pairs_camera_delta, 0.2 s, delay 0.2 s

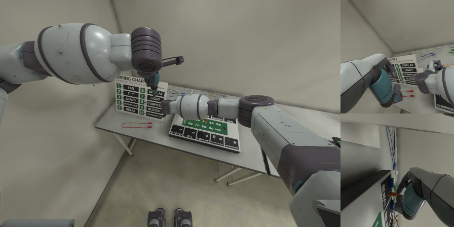R 141 -60 913, 80 30 52, -7 -82 57, 0, tips 21 47 131, 28 71 134, 9 55 86. L -83 -112 546, 0 63 78, 34 73 -59, 9, tips 24 -37 133, 26 -80 135, 8 -54 93. Base. Head 0 51. Camera 740, 0 -63 -77

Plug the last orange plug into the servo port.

R: position x=-1 y=+4 z=+5 rotation rx=-0.5 ry=+0.2 rz=-0.3 grip=+7 thumb thumb_x=+4 thumb_y=-8 thumb_z=+3 index index_x=-2 index_y=+6 index_z=+1 middle middle_x=+0 middle_y=-1 middle_z=+7 | L: position x=+0 y=-1 z=+2 rotation rx=-0.1 ry=+0.0 rz=+0.0 grip=+1 thumb thumb_x=+0 thumb_y=+0 thumb_z=+0 index index_x=+0 index_y=+0 index_z=+0 middle middle_x=+0 middle_y=+0 middle_z=+0 | base forward=+0 left=+0 turn_left=+0.0 | head pan=-0.1 tilt=-0.2
